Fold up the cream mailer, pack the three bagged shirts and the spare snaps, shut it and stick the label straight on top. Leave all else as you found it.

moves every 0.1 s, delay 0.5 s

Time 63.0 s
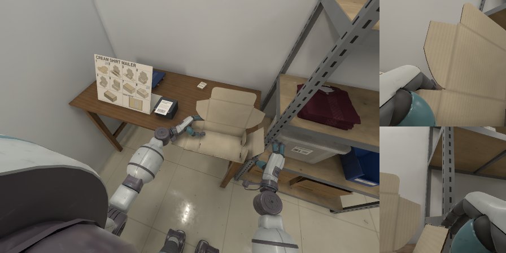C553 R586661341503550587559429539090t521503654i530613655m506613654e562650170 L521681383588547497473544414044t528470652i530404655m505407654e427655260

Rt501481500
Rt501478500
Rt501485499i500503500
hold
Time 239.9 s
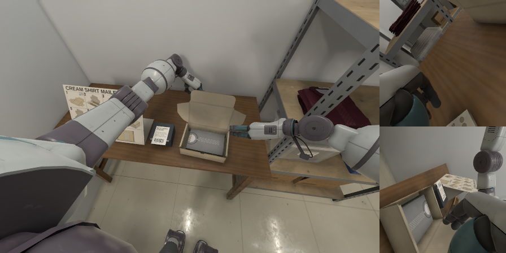C553 R566639350488580559401489495115t522490653i530625655m506625654e663563237 L508671450513597522407504536036t522481642i523403644m508446593e443598349

L505529501502502499500
L504534500
L501526502
L499517501
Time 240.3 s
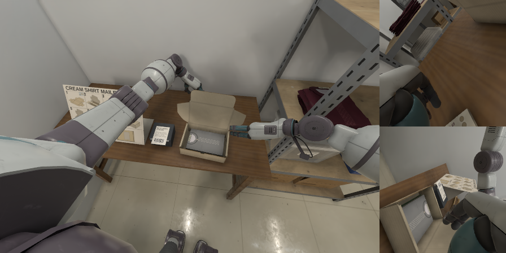C553 R566639350488580559401489495115t522490653i530625655m506625654e663563237 L508671450513597522407504536036t522481642i523403644m508446593e443598349

L499510500t501499497i501501497e514491503
L499508499t500498499i500501500e512491503
L500508500t502494499i501507499m500500498e515490504
L500507500t502489498i501512497m500501496e510494502
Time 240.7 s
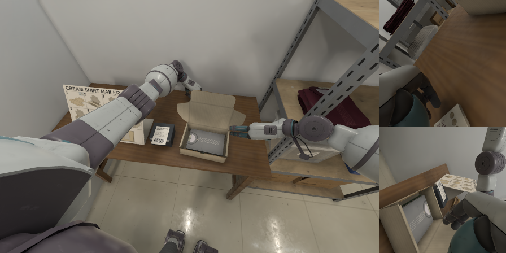C553 R566639349488580559401489495115t522490653i530625655m506625654e663563237 L509683450515596523408505538036t522481642i523403644m508446593e452596350

L501507499t502485497i502515495e505499501
Lt504479496i503517494m500500496e502501500
Lm500500496
Lt504482495i503516494m500500496
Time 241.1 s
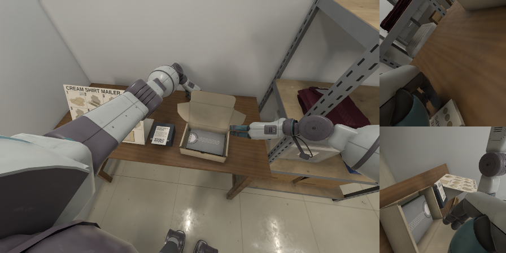C553 R566639350488580559401489495115t522490653i530625655m506625654e664563238 L509685451514596524408504538033t522478640i523405643m508446592e458592353

L501503499i503516493m500500496
L500499500m500500496
L500494500t504482495m500500496
L499488500
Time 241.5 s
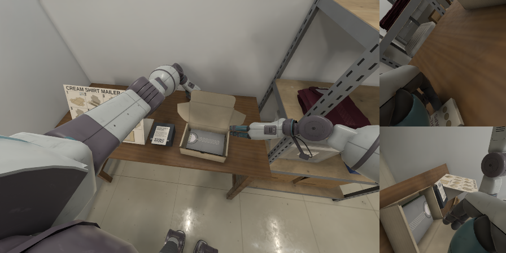C553 R566639350488580559401489495115t522490653i530625655m506625654e663563237 L509686451514596523407504538024t521473638i524412640m508446587e459591353

L499481500t502482493i502515493m500499497
L500470500
L499472499
L499485499
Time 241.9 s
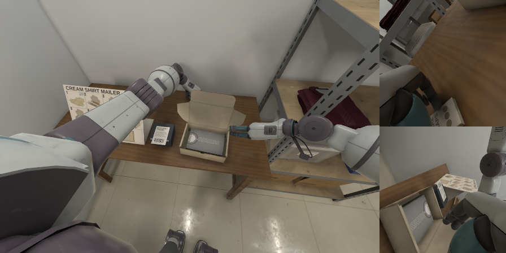C553 R566639350488580559401489495115t522490653i530625655m506625654e663563237 L509685451514596523407504538024t523473638i525412639m508446582e456593352

hold
hold
hold
L500500500
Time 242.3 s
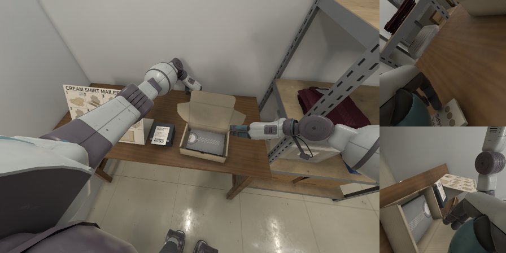C553 R566639350488580559401489495115t522490653i530625655m506625654e663563237 L509674451514596524407504538024t524473637i524412639m508445579e446597350

L498497500
L488480503
L476461505
L469451505
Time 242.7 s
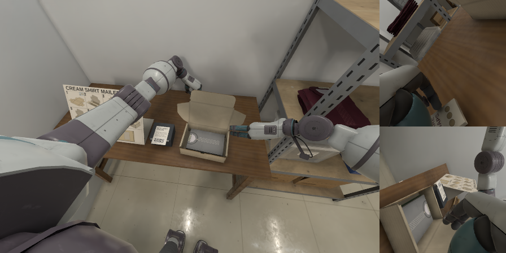C553 R566639350488580559401489495115t522490653i530625655m506625654e663563237 L509674451514596523407505538024t524472637i524411639m508445579e445597350

L468452499499499500500e459493498
L468457489499495498500e448502490
L468461478498491497500
L470468466497486495500
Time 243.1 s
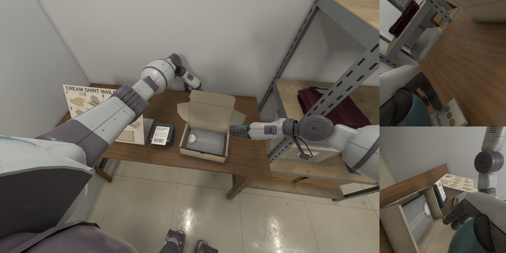C553 R566639350488580559401489495115t522490653i530625655m506625654e663563237 L503663452514596524407504538024t524472637i524411639m508445579e439596350

L471473459497482493500
L473479453496481492500
L474481452496481492500
L475483452496481493500
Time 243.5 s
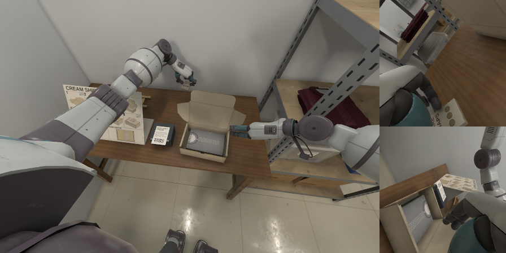C553 R566639350488580559401489495115t522490653i530625655m506625654e663563237 L490646446514596524405506529024t524472637i524411639m508445579e419597345

L475483453497481493500
L475483453497481493500
L475483452497481492500e443483451
L476485455497482493500
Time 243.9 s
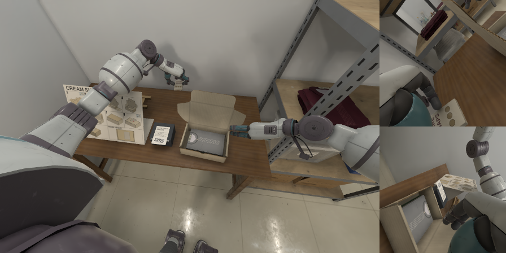C553 R566639350488580559401489495115t522490653i530625655m506625654e664563237 L480637428516596524401516502024t524472637i524411639m508445579e392604328

L477487458497484494500t500484494m500499500
L481489463497486494500e459468463
L486491467497488495500e464465470
L489492469498489496500
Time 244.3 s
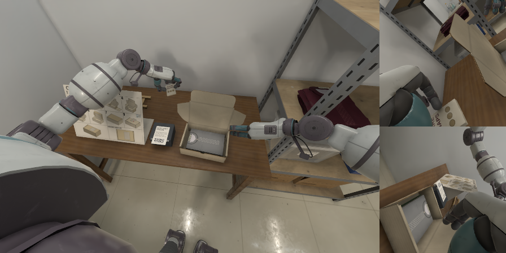C553 R566639350488580559401489495115t522490653i530625655m506625654e663563237 L469629408518595525406524474024t524472637i524411639m508445579e368601307

L492494468498489496500
L501497462498487495500e488502466
L511505456497484495500
L524515459497482495500e516552467
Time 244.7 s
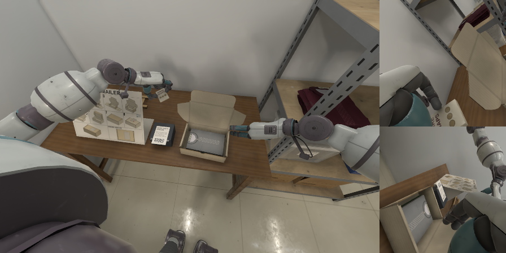C553 R566639350488580559401489495115t522490653i530625655m506625654e663563237 L463625395519595526414529458024t523473637i524412638m508444579e350588292

L536520469497481495500e525556481
L545525477498487498500e534555497
L548528481499495503500e540552507
L549528482500504509500e540542519
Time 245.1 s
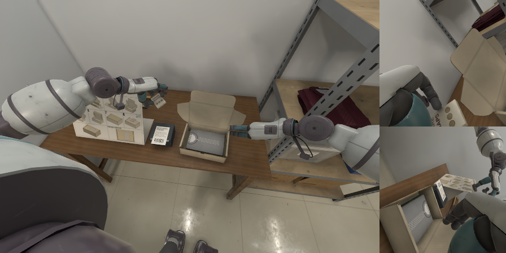C553 R566639350488580559401489495115t522490653i530625655m506625654e664563237 L464625377521594526428533439024t523473637i524412638m508444579e345588278

L549527481500511513500e539531529
L547529481500514515500e540524533
L546530483500514516500
L543534486499514515500
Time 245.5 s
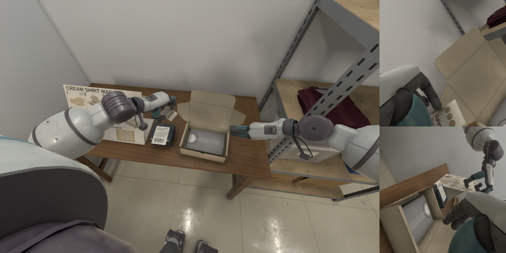C553 R566639350488580559401489495115t522490653i530625655m506625654e663563237 L479634369518595527439532428024t523473637i524412638m508444579e357610274

L540539488499513515500
L532545494499510511500
L523548499499506506500
L511534501
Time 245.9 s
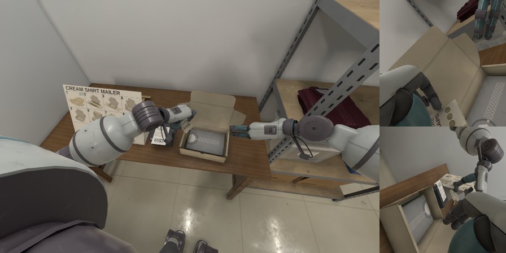C553 R566639350488580559401489495115t522490653i530625655m506625654e663563237 L500648361501597526421516442024t523473637i524412638m508444579e374623286

L503514501
hold
hold
L499511499
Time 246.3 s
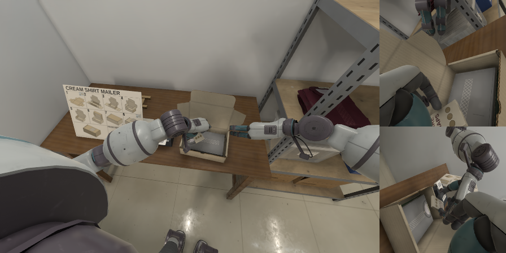C553 R566639350488580559401489495115t522490653i530625655m506625654e663563237 L511664359490596525413504451024t523473637i524412638m508444579e388630292

L499519499
L500520499
L500512500t500487495i502512496
L500506500t500496499i501504499
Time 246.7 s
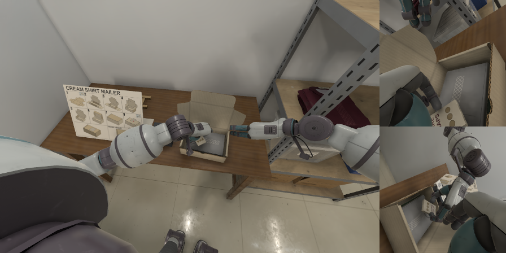C553 R566639350488580559401489495115t522490653i530625655m506625654e663563237 L512667359491596525413504452024t523473637i524412638m508444579e389631292

Lt500500501i500500501
Lt500501502i500499502
Lt498501503i499499503
L500501500t497502503i499499503
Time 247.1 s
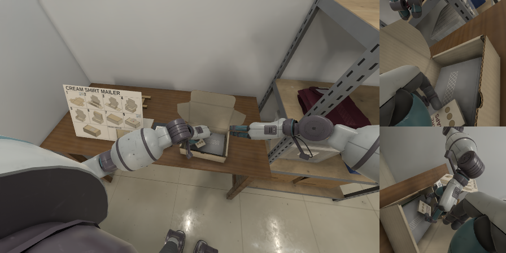C553 R566639350488580559401489495115t522490653i530625655m506625654e663563237 L512674359491596525413504452024t522473637i525412638m508444579e389633289

Lt498501503i499499504
Lt498501503i499499503
hold
hold
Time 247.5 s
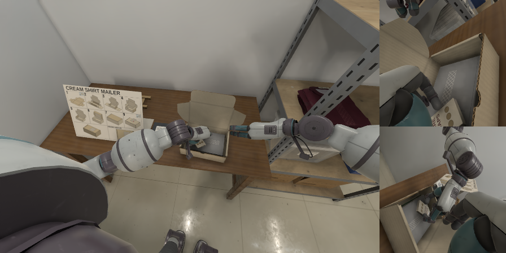C553 R566639350488580559401489495115t522490653i530625655m506625654e663563237 L512675359491596525413504451028t520475640i524409643m508444579e389633289

L500499500t500502503i500499502
L501491500t501503503i499499503
L500480500t502502502
L498465498t503502501i500498500m500501504
L495458496500502500500t501505502i499495501m500500507
L490463495499508499500t501507506i499491507m500500507
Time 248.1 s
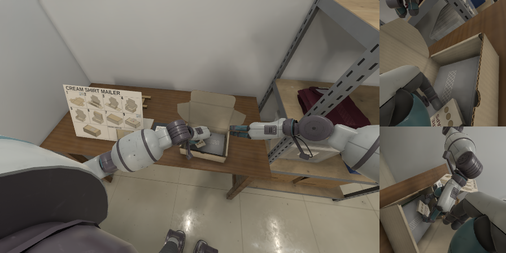C553 R566639350488580559401489495115t522490653i530625655m506625654e663563237 L512674359491596525413504451029t519476643i523408645m508444579e389633289

L485473496498515498500t500509507i500492507m500500507
L482478497497518498500t498511505i500489504m500501506
L482479497497519498500t499512502i500488501m500501505
L482479496497519497500t501512500i500487500
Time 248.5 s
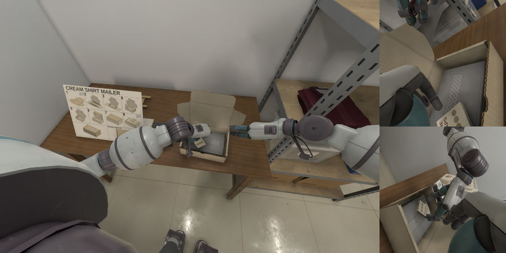C553 R566639350488580559401489495115t522490653i530625655m506625654e663563237 L512664358491596525413505452033t521478645i523406647m508445581e388630292

L483478496499519497500t503513500i500488500m500500502
L483477497503518497500t501512500i500490500
L482478498507516497500t500509500i500493499
L481480500510515497500
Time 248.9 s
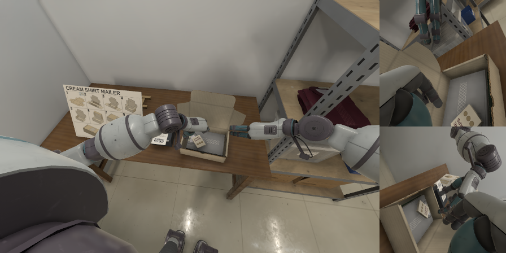C553 R566639350488580559401489495115t522490653i530625655m506625654e663563237 L506653356498597525405506470051t520491653i522393655m508445590e375616299

L481483504511516496500
L482488512511516496500
L485494520511516497500
L490501524511515497500
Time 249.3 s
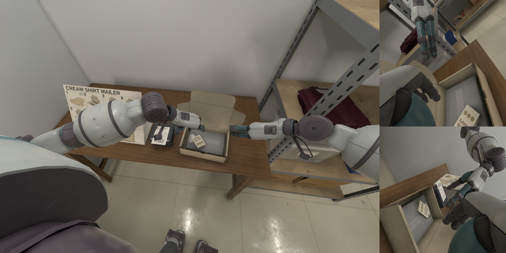C553 R566639350488580559401489495115t522490653i530625655m506625654e663563237 L498643355509596528400510498078t521509653i521375654m508446593e363600301

L493504526511515497500
L495507526511515497500
L496506525510514497500
L498505515507509498500
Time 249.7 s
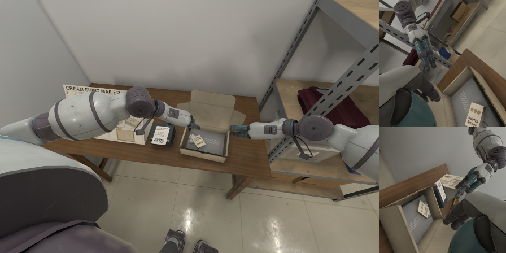C553 R566639350488580559401489495115t522490653i530625655m506625654e663563237 L492637359521589540403512522077t521510653i522380656m508446593e354586301

L499502506
hold
L500500499500500500500
hold
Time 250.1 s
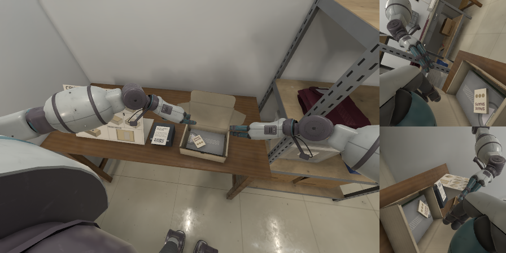C553 R566639350488580559401489495115t522490653i530625655m506625654e663563237 L490638369532582547410511542077t521510653i522380656m508446593e354585302

hold
hold
Lt500504499i501488497m500498506
Lt500516493i503476490m498485527
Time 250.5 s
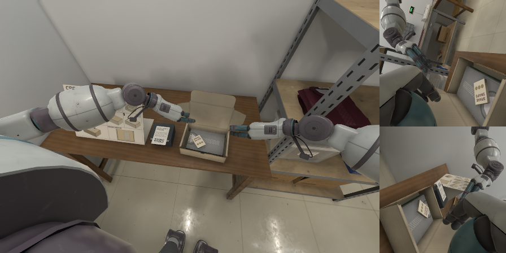C553 R566639350488580559401489495115t522490653i530625655m506625654e663563237 L490639371536580548412511547077t521510653i522380656m508446593e354586302

Lt500525486i505471484m497443546
Lt499527482i507472479m497413534
Lt497519484i505482483m500420510
Lt500509490i503490489
Lt501504495i501496496m501478492
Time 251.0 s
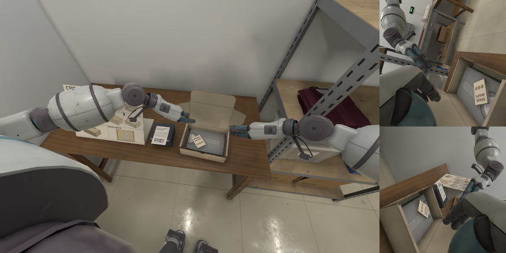C553 R566639350488580559401489495115t522490653i530625655m506625654e663563237 L490639371536580548412511547089t522516651i523369653m508442604e354586302

Lm500489495
hold
Re499508496
Re498516493
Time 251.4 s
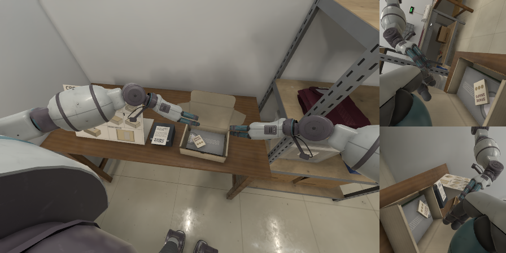C553 R566639350488580559401489495115t522490653i530625655m506625654e663563237 L490639371536580548412511547119t520542633i529342633m506355638e354586302

Re497521491
Re496521491
Re495521491
Re495522491
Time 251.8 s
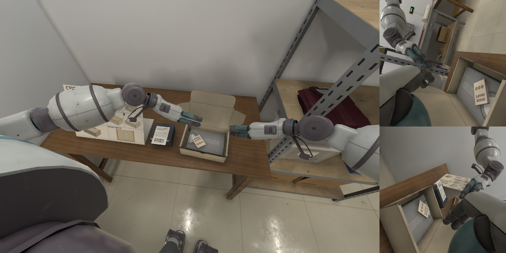C553 R566639350488580559401489495115t522490653i530625655m506625654e663564237 L490639371536580548412511547119t521544630i530340630m506340632e354586302

Re494523492 L500501500
Re494522492
Re493522492
Re492523492
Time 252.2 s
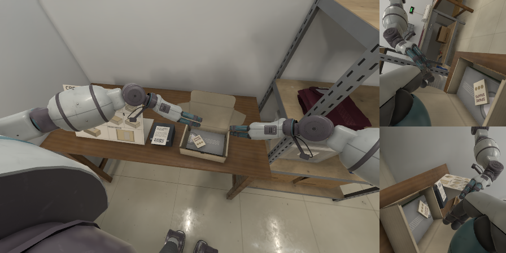C553 R566639350488580559401489494115t522490653i530625655m506625654e662573233 L490639371536580548412511547119t521545630i530340630m506340632e354586302

Re491524492
Re490524492
Re489525493
Re488525493
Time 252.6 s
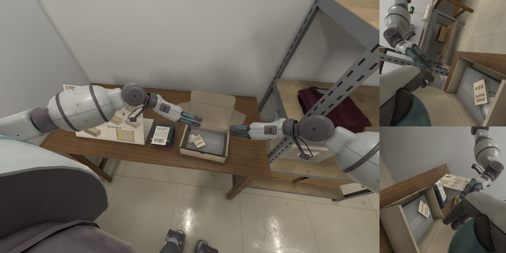C553 R566639350488580559401489494115t522490653i530625655m506625654e659582229 L490639371536580548412511547119t521545630i530340630m506340632e354586302

Re487525493
Re486526494
Re484528494
Re482529494
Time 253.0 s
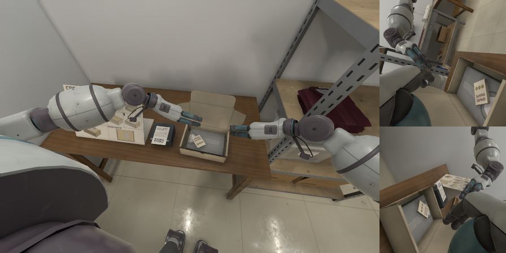C553 R566639350488580559401489494115t522490653i530625655m506625654e655592226 L490639371536580548412511547119t521545630i530340630m506340632e354586302

Re481528495
Re479528496
Re480526497
hold
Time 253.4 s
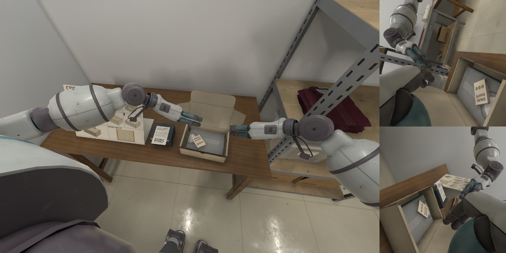C553 R566639349488580559401489494115t522490653i530625655m506625654e649603224 L490639371536580548412511547119t521545630i530340630m506340632e354586301

hold
hold
hold
hold
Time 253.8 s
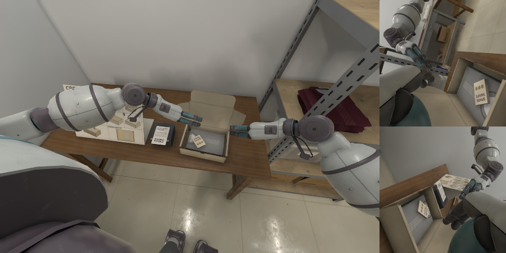C553 R566639350487580559401489494115t522490653i530625655m506625654e641614222 L490639371536580548412511547119t521545630i530340630m506340632e354586302

Le501505498
Le504515494
Le506523489
Le508527487
